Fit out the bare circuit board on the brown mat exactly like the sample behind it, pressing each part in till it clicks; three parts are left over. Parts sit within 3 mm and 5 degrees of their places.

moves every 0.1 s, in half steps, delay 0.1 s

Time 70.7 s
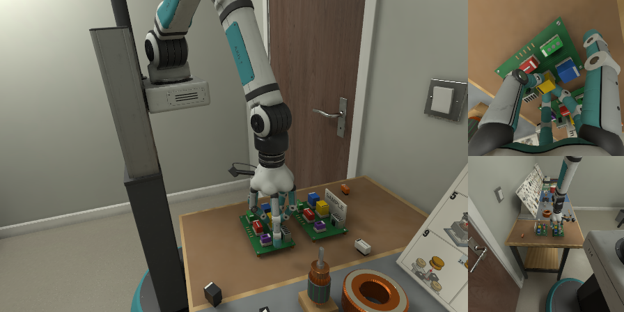C524 R517603386500600499596500528017t500483646i590471645m509514646r492513646l411471645e486452428

Rm501500500
Rt500500499m501500499r499500499
Rt500500499m501500499r499500499
Rt500498499i503499499m503502499r498502499l497499499
Rt500497500m503503500r497503500
R498496500i502499499
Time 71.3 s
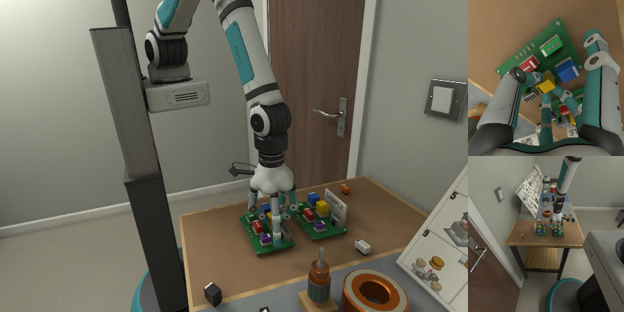C524 R517603386501600499596500528024t500479646i591470645m511516645r490516646l410470644e486452428

R498486500i506498496l493498496
R498472502t500498501i513496491m502502501r498503501l487496492
R498452502498500498500t500495501i515495489m504505501r496505501l484495490
R498434502495500495500t500491500i512496491m506508500r494507500l486496490
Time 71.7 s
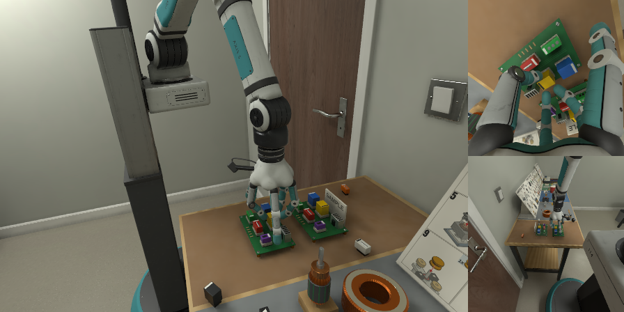C524 R517599386501600499596500528031t500476646i600468639m513519646r487519646l400467639e485450429

R498430502488500490500t500489500i509497493m507509500r493509500l491497493
R499438504480500487500t500489500i506498495m507510500r492510500
R497446505471500480500t500489500m507510501r492510500l497499497
R497450505466500475500t500489500m507510500r493510500
